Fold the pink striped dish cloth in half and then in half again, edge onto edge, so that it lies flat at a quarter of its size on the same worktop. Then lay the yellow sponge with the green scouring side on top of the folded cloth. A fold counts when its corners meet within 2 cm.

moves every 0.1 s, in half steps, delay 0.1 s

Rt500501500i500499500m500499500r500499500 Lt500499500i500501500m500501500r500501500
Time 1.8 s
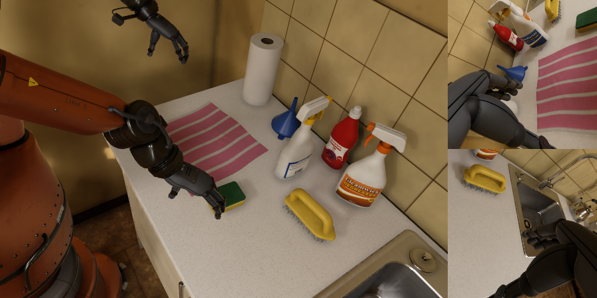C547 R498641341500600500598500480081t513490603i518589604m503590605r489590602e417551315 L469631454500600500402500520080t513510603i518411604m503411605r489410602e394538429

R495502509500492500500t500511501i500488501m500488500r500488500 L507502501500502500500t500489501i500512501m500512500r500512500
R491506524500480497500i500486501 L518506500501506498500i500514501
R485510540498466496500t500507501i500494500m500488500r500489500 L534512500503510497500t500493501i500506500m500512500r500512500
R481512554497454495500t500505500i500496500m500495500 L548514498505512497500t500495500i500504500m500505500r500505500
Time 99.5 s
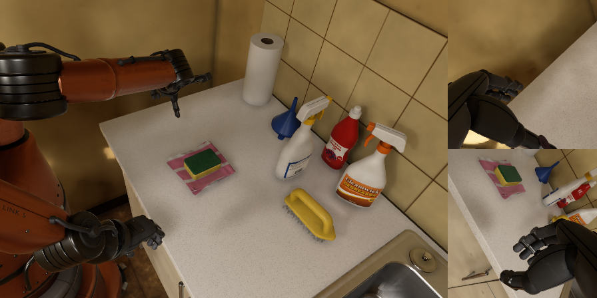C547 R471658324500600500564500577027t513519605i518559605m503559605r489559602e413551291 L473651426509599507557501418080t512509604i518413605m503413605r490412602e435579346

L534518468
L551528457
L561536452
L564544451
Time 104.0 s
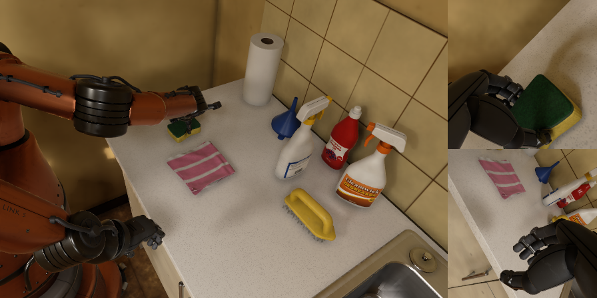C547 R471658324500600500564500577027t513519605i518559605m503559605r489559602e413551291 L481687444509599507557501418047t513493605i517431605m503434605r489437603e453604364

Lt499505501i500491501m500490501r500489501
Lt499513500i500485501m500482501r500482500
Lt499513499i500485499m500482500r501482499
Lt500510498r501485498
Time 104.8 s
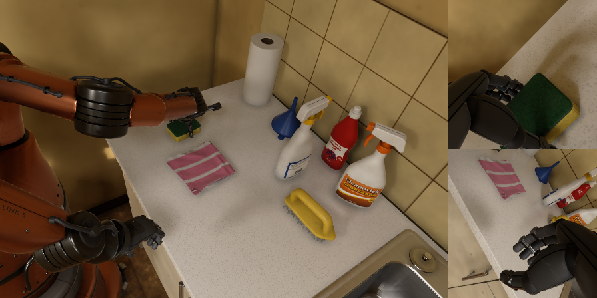C547 R471658324500600500564500577027t513519605i518559605m503559605r489559602e413551291 L481688444509599507558501418080t513509604i517413605m503412605r490412602e453604364

hold
L501476496500500503500
L505450491501500506500
L512430476499498507500
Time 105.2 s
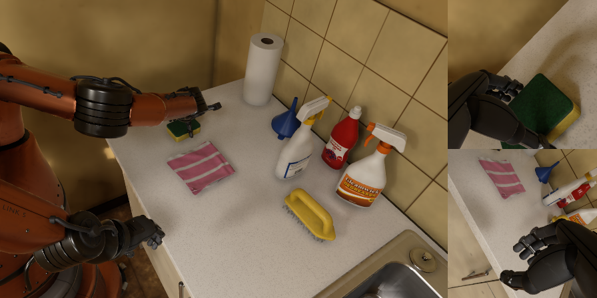C547 R471658324500600500564500577027t513519605i518559605m503559605r489559602e413551291 L482684444508599508557502418080t512509604i517413605m503412605r489412602e452601363

L520424460501498508500
L532438443502498510500e483488470
L540462427501498511500e488506474
L542486415498498512500e491516480
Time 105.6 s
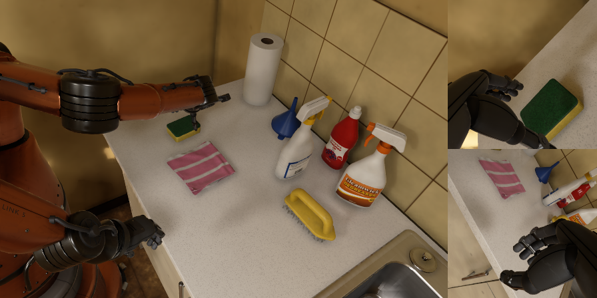C547 R471658324500600500564500577027t513519605i518559605m503559605r489559602e413551291 L487670433501600508558506419080t512509604i517413605m503412605r489412602e449598357

L540502408500498510500e494524482
L534516409501498511500e496532486
L529524409500498510500e499534492
L523530410500498510500
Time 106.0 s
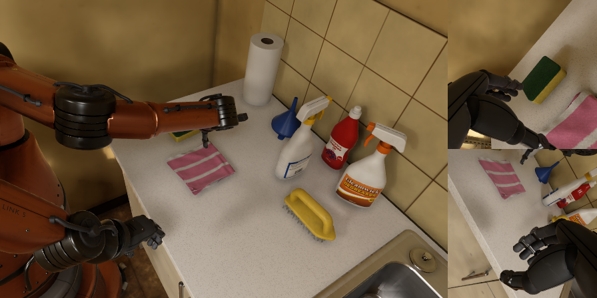C547 R471658324500600500564500577027t513519605i518559605m503559605r489559602e413551291 L495671414493599509559511420080t512509604i517413605m503412605r489412602e448604354

L519530414500498510500
L513526431498498509500
L508520447498498506500
L503512471
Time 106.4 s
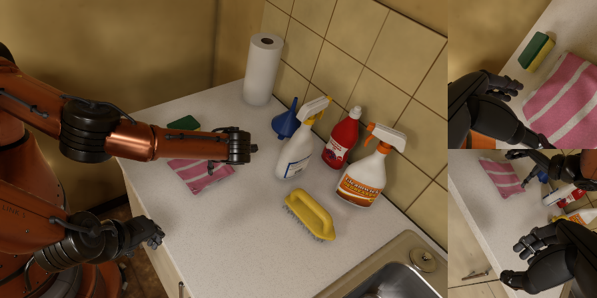C547 R471658324500600500564500577027t513519605i518559605m503559605r489559602e413551291 L498677397486599508559515421080t512509604i517413605m503412605r489412602e449611355

hold
L500498500500500500500
L500498500
hold
L497502500
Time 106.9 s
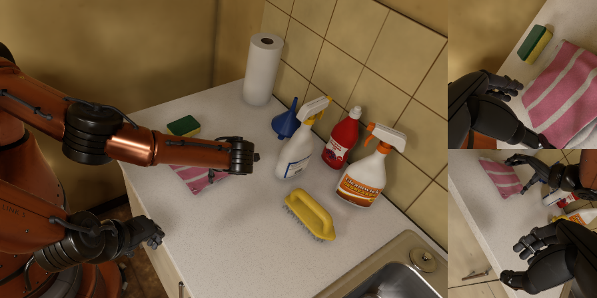C547 R471658324500600500564500577027t513519605i518559605m503559605r489559602e413551291 L499678394485599508559516421080t512509604i517413605m503412605r489412602e449611355

L492518501
L486536501
L487540503
L493534505
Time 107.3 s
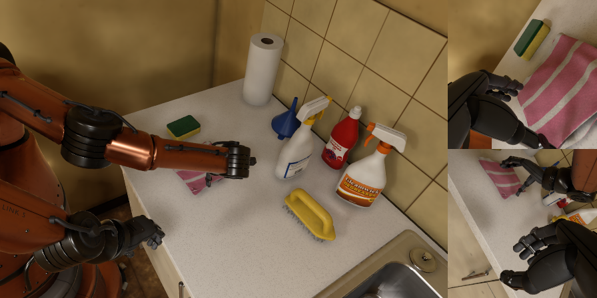C547 R471658324500600500564500577027t513519605i518559605m503559605r489559602e413551291 L496685395485599508559516421080t512509604i517413605m503412605r489412602e449614354

L498524506
L497516503
L496510505
L495506506
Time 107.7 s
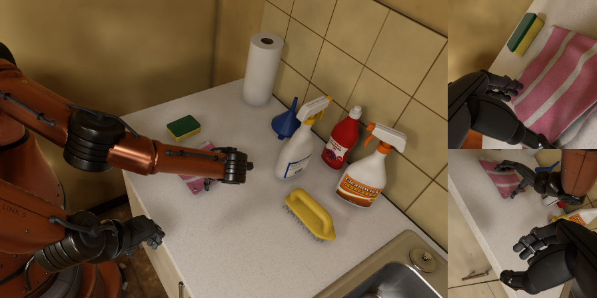C547 R471658324500600500564500577027t513519605i518559605m503559605r489559602e413551291 L496689395485599508559516421080t512509604i517413605m503412605r489412602e449616355

L496506505
hold
L498504499
L498504499
Lt501499501
hold
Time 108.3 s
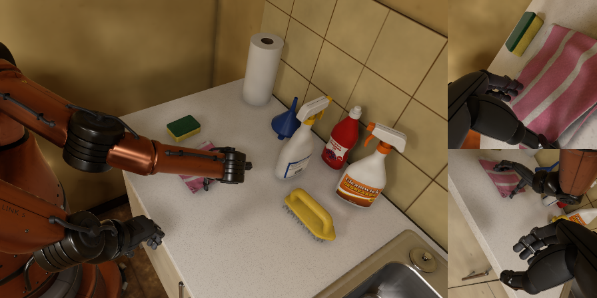C547 R471658324500600500564500577027t513519605i518559605m503559605r489559602e413551291 L496689396485599508559515421080t512509604i517413605m503412605r489412602e449616355

L498502499
L498496499
L498488499t501498501
L495482493t500499500
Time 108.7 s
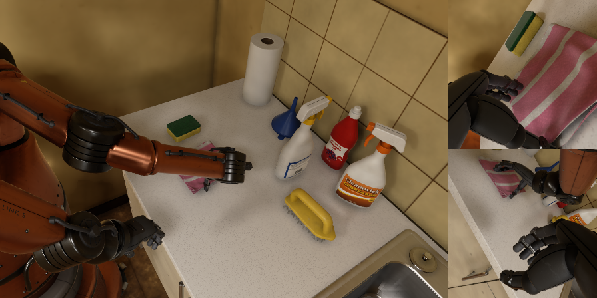C547 R471658324500600500564500577027t513519605i518559605m503559605r489559602e413551291 L496689396485599508559515421080t513509604i517413605m503412605r489412602e449616354

L493482486
L490490484
L487498487
L489504494
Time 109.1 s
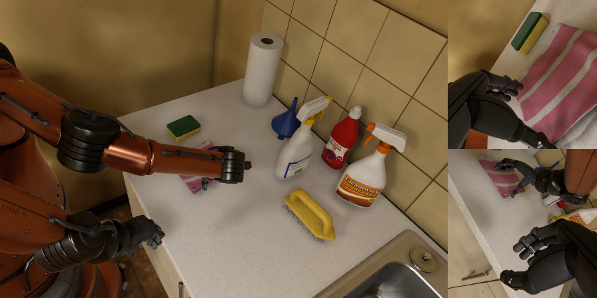C547 R471658324500600500564500577027t513519605i518559605m503559605r489559602e413551291 L494686393485599508559516421080t513508604i517413605m503412605r489412602e447614351

L493508502t500501500
L496510505
L496512505
L496510505e497512497
